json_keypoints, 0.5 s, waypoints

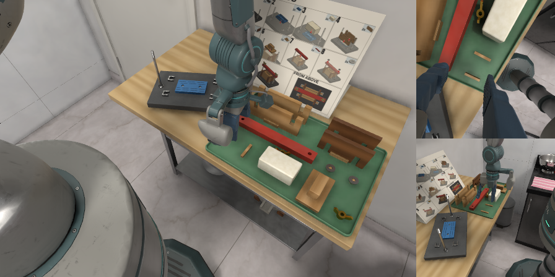R 429 -152 889, 0 0 -100, -100 4 0, 70. Camera 47 -293 1412, 53 29 -80, 43 -90 -5
{"arm": {"points": [429.3, -152.8, 1008.6, 474.0, -154.1, 888.5, 384.3, -150.6, 888.7]}}

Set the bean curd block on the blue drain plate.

{"arm": {"points": [397.4, -270.7, 997.4, 441.1, -280.0, 877.3, 353.3, -261.3, 877.4]}}
